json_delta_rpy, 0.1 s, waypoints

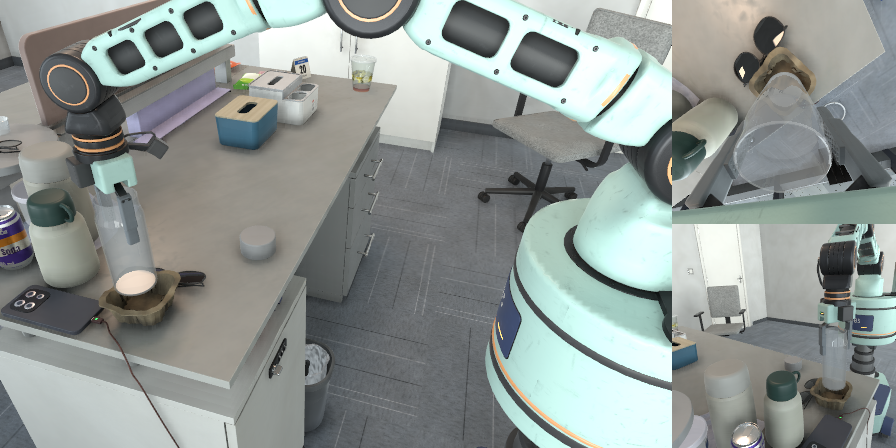R 759 111 180, 0 0 -100, -87 49 0, 69. Camera 295 615 613, 20 -80 -56, -96 -27 5

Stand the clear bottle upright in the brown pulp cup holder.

{"arm": {"position": {"x": -0.9, "y": -1.9, "z": -3.1}, "rotation": {"roll": 0.0, "pitch": -0.1, "yaw": -0.3}, "grip": 0.70}}
